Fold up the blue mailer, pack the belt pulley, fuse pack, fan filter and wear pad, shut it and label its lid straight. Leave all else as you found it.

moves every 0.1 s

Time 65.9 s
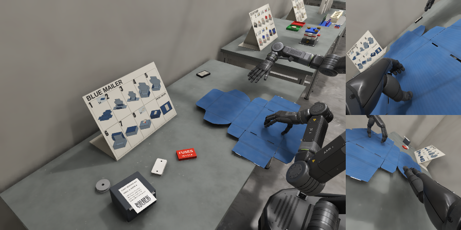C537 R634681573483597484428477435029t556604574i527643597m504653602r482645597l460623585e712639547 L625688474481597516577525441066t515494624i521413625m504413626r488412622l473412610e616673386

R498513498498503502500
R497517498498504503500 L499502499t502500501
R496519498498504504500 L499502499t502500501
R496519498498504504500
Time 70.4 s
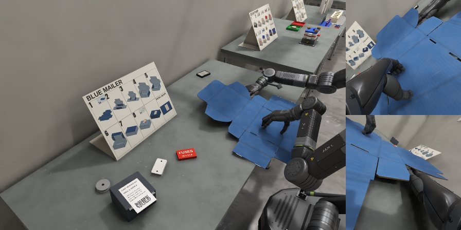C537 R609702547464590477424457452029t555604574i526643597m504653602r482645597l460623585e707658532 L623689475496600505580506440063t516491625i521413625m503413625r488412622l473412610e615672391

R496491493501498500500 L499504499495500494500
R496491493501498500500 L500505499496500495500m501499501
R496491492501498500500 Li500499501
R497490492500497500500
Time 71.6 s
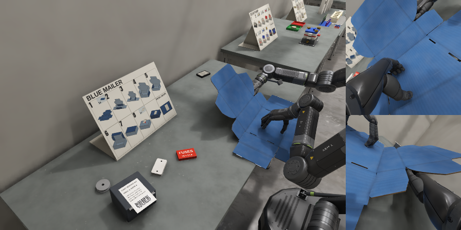C537 R607695541466590474428457445029t554604574i527644597m504653602r482645597l460623585e706656533 L623688475500600502580501440065t515493625i521413626m504413625r488412622l473412610e615672392

hold
R499498498t503500499
hold
hold
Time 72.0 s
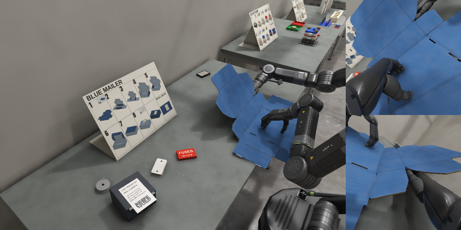C537 R607695541466590473428457445029t556604574i527644597m504653602r482645597l460623585e705656533 L623689475500600502580501440065t515493625i521413626m504413625r488412622l473412610e615672392

hold
hold
R497494499 L501506499
R494490500 L501507499
R490485500501499500500 Li501499499
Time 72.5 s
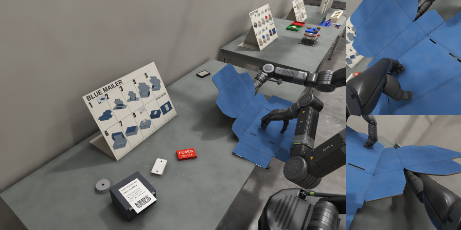C537 R606693541466590474428457445029t556604574i527644597m504653602r482645597l460623585e704656533 L623689475500600502580501440065t515493625i521414626m504413625r488412622l473412610e615672392

R489482499 L500507498i501498499
R490479497501498501500 L500507498
R492479496 L500507498498500498500i500498500m500497502
R494479494500497500500t501500499 Lm499496502
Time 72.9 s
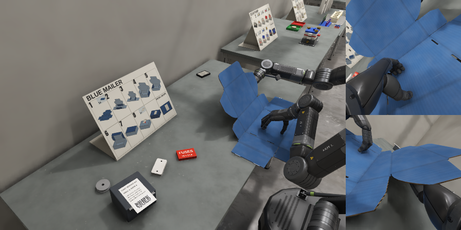C537 R602686541466590474430457443029t556604574i527644597m504653602r482645597l460623585e701653534 L623690475500600501580501440065t515493625i522412625m505415625r488412622l473412610e616672392

R496479493500496500500 L500506498498500498500i499501500m499495502
R497479492500496500500t500500499
R498479491500496500500 L500507498t501501499m499494502
R498480490500496500500t501500500 Lm498494502
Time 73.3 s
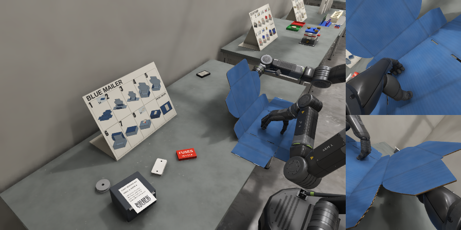C537 R601678538468590472433457440029t555604574i527644597m504653602r482645597l460623585e699650536 L623690475501600501580500440064t515493625i521413625m505415625r488412622l473412610e616672392

R499481489500496500500t500501500 Lm498493502
R500482487500496500500e501495505 L500508497i500500501
R501482485500496500500t502499500 Lm499492502
R503484484500496500500 L499508497
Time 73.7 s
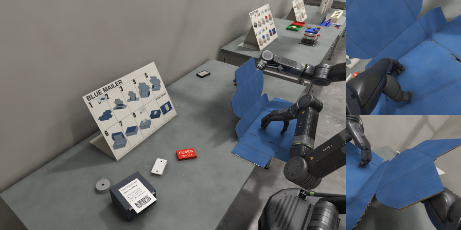C537 R601671533469590470436457436028t553605574i527644597m504653602r482645597l460623585e699648537 L623690475501600501580500440065t515494624i521412625m504415625r488412622l473412610e616673392

R505487484500496500500t504499500 Lt500500501i500501500m499492502
R508491485500496500500t504499499 Lm499491502
R510493485500497500500t504499499 Lt499500501
R512495486500497500500
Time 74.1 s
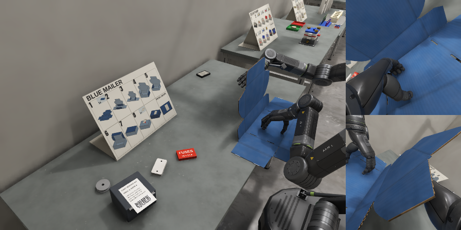C537 R604667527471590469439457433029t556604574i527644597m504653602r482645597l460623585e701649538 L623690475501600501580500440065t515493625i521413625m504415625r488412622l473412610e616673392

R514496486t503499500 Lm498490502
R515498485500498500500 Li500501500
R515498486500498500500
R516499486 Lm499489502
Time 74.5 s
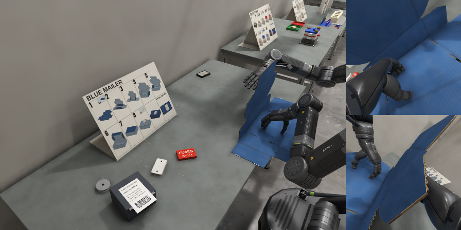C537 R610666521471590468441457431029t556604574i527644597m504653602r482645597l460623585e707652538 L624690475501600501580500440064t515493625i521413625m504414625r488412622l473412610e616673392

R516500487
R516502487
R516503488 Lt499501499
R516504488 Li500499500m499489502
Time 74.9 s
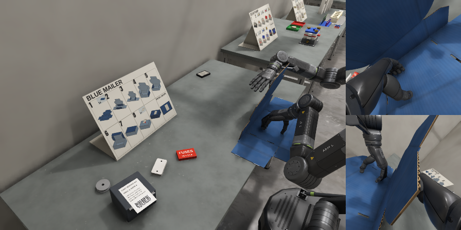C537 R617667516472590468441457431029t556604574i527644597m504653602r482645597l460623585e714654537 L624690475501600501580500440064t515493625i521413625m504414625r488412622l473412610e616673392

R515504489t502499500 Lm499488502
R512504491 Lt499501500
R508503493t502499500
R503502496
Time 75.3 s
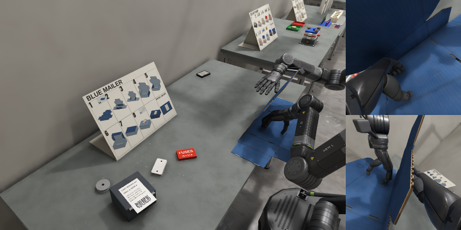C537 R622668512471590468441457431029t555604574i527644597m504653602r482645597l460623585e720656537 L624690475500600501580501440065t515493624i521413625m504413625r488412622l473412610e616673392

hold
Lt500502500m498488502
hold
R499500499
hold
Lm499487502
Rt501500500
hold
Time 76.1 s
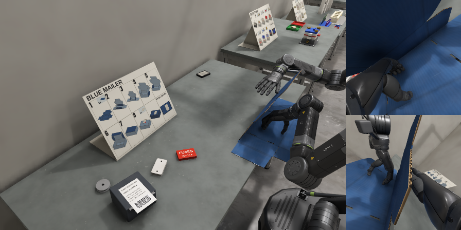C537 R622668512472590468441457431029t556604574i527644597m504653602r482645597l460623585e720656537 L624690475501600501580500440065t515493624i521413625m504413625r488412622l473412610e616673392

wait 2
R498501500t502499500
hold
R498501500
R498501500 Lm498487502
hold
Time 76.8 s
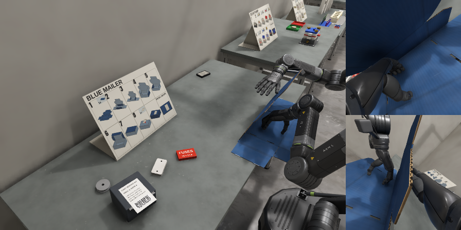C537 R622669512472590468442457431029t556604574i527644597m504653602r482645597l460623585e720656537 L624690475500600501580501440065t515493624i521413625m504413625r488412622l473412610e616673392

Lt501502500m498486502
R497499502
R493497505 Lm499486502
R488496510500501500500
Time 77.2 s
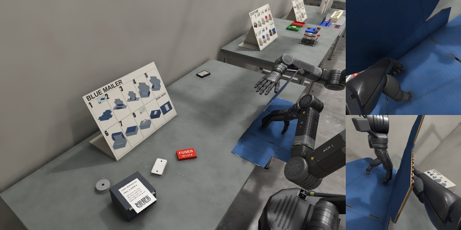C537 R621668513472590468441457431029t556604574i527644597m504653602r482645597l460623585e719656537 L624690475500600502580501439067t515495624i521413625m504413625r488412622l473412610e616673392

R484496515500502499500
R482496518501503499500
R481497519501503500500
R482500520500503500500 Lt500500501
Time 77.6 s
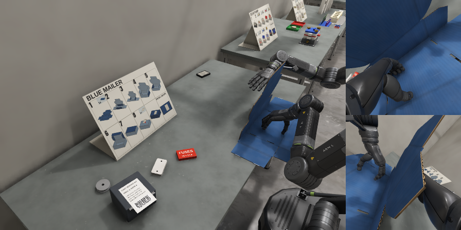C537 R614667521471591469439458433029t556604574i527644597m504653602r482645597l460623585e713654538 L624690475500600502580501440067t516495624i521413625m504413625r488412622l473412610e616673392

R483502520500502500500t501500500
R485505521500502500500
R486507522501503500500 Lt499499500
R488508520 Lm499487501
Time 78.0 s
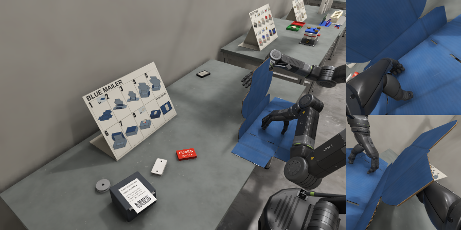C537 R609669529470591470436458436029t556604574i527644597m504653602r482645597l460623585e707652538 L624690475501600501580500440067t516494625i521413625m504413626r488412622l473412610e616673392

R491508516501502500500t501499500
R494506510
Rt500499500 Lt499499499
R498500501t500500501
